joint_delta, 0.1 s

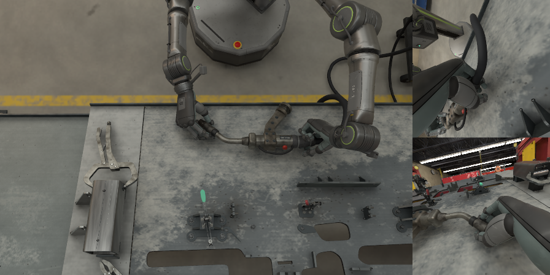R joints 96 -21 26 47 -35 21, 722 469 919, -9 82 -56, 86 35 38, 8, tips 19 42 147, 29 72 150, 7 63 146, -12 51 66, -26 49 61. L joints -42 141 44 -8 96 -12, 544 738 950, 63 1 -78, 67 52 54, 10, tips 18 -42 148, 28 -71 150, 7 -69 149, -12 -48 78, -25 -47 71. Torso joints 386. Camera 853 578 2027, -10 -9 -99, -71 71 0

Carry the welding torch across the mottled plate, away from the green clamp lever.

R497501502512501488492t500501500i500499500m500501501r500499500l501499501 L489504487502512496490t500500500i498509498m500500500r500499501l500500500
